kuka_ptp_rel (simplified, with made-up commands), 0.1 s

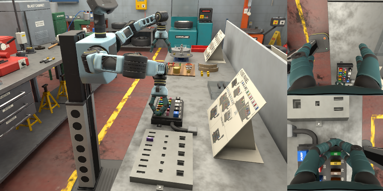R joints 100 43 -113 120 -96 97 83, 380 -221 929, -3 -42 -91, -99 11 -2, 0, tips 19 -3 130, 19 6 132, -19 20 130, -19 -18 130. L joints 124 74 -97 116 -70 108 39, 380 310 1129, 0 0 -100, 99 -11 0, 112, tips 19 66 131, 19 -66 131, -19 -66 131, -19 66 131. Torso joints 706. Base. Camera 396 -1248 1473, -8 91 -40, 100 8 -1

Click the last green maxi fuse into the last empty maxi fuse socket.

; hold
